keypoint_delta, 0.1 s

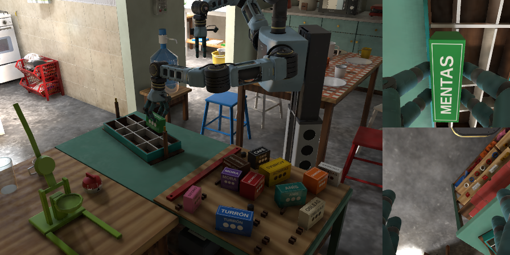R 39 474 1816, 0 100 0, 0 0 -100, 112, tips 19 -66 131, 19 66 131, -19 66 131, -19 -66 131. L -172 665 1434, -13 99 -4, -77 -13 -63, 27, tips 19 22 130, 19 -21 131, -19 -22 131, -19 22 131. Base. Camera 779, -1 45 89, 100 2 0

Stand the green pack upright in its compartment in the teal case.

R500500500 L501504499511501509488497491t500485495i500526489m500526489r500475489 B500500500
